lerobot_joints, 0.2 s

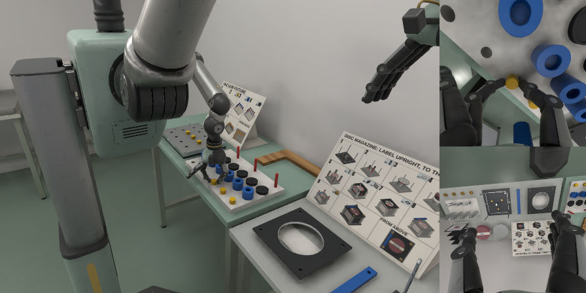R joints -3 144 -3 88 -84 55 2, 402 -539 498, 0 0 -100, 0 100 0, 126, tips 0 -75 145, 23 74 147, 0 74 147, -23 74 147. L joints 82 20 -113 115 -69 -17 -42, 367 64 22, 0 0 -100, 71 -71 0, 21, tips 0 19 145, 23 -101 130, 0 -20 147, -23 -102 129. Torso joints 847. Base. Camera -68 -729 622, 45 77 -45, 87 -50 1
{"right_j1.pos": -3.1, "right_j2.pos": 144.5, "right_j3.pos": -3.0, "right_j4.pos": 88.4, "right_j5.pos": -83.8, "right_j6.pos": 54.6, "right_j7.pos": 1.7, "right_grip.pos": 100, "right_thumb_x.pos": 0.0, "right_thumb_y.pos": -75.3, "right_thumb_z.pos": 145.1, "right_index_x.pos": 23.0, "right_index_y.pos": 73.6, "right_index_z.pos": 146.7, "right_middle_x.pos": 0.0, "right_middle_y.pos": 73.6, "right_middle_z.pos": 146.7, "right_ring_x.pos": -23.0, "right_ring_y.pos": 73.6, "right_ring_z.pos": 146.7, "left_j1.pos": 82.5, "left_j2.pos": 19.9, "left_j3.pos": -113.1, "left_j4.pos": 115.0, "left_j5.pos": -69.2, "left_j6.pos": -17.1, "left_j7.pos": -41.7, "left_grip.pos": 16, "left_thumb_x.pos": 0.0, "left_thumb_y.pos": 18.8, "left_thumb_z.pos": 145.2, "left_index_x.pos": 23.0, "left_index_y.pos": -101.5, "left_index_z.pos": 130.2, "left_middle_x.pos": 0.0, "left_middle_y.pos": -19.6, "left_middle_z.pos": 146.7, "left_ring_x.pos": -23.0, "left_ring_y.pos": -102.3, "left_ring_z.pos": 129.3, "t1.pos": 847.4, "forward.pos": 0.0, "left.pos": 0.0, "turn_left.pos": 0.0}

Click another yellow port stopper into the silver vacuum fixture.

{"right_j1.pos": -3.1, "right_j2.pos": 144.5, "right_j3.pos": -3.0, "right_j4.pos": 88.4, "right_j5.pos": -83.9, "right_j6.pos": 54.5, "right_j7.pos": 1.7, "right_grip.pos": 100, "right_thumb_x.pos": 0.0, "right_thumb_y.pos": -75.3, "right_thumb_z.pos": 145.1, "right_index_x.pos": 23.0, "right_index_y.pos": 73.6, "right_index_z.pos": 146.8, "right_middle_x.pos": 0.0, "right_middle_y.pos": 73.6, "right_middle_z.pos": 146.8, "right_ring_x.pos": -23.0, "right_ring_y.pos": 73.6, "right_ring_z.pos": 146.8, "left_j1.pos": 84.3, "left_j2.pos": 20.8, "left_j3.pos": -111.9, "left_j4.pos": 117.3, "left_j5.pos": -70.7, "left_j6.pos": -15.6, "left_j7.pos": -40.2, "left_grip.pos": 3, "left_thumb_x.pos": 0.0, "left_thumb_y.pos": 5.2, "left_thumb_z.pos": 139.2, "left_index_x.pos": 23.0, "left_index_y.pos": -95.2, "left_index_z.pos": 135.5, "left_middle_x.pos": 0.0, "left_middle_y.pos": 2.1, "left_middle_z.pos": 137.1, "left_ring_x.pos": -23.0, "left_ring_y.pos": -96.0, "left_ring_z.pos": 134.6, "t1.pos": 847.5, "forward.pos": 0.0, "left.pos": 0.2, "turn_left.pos": 0.0}
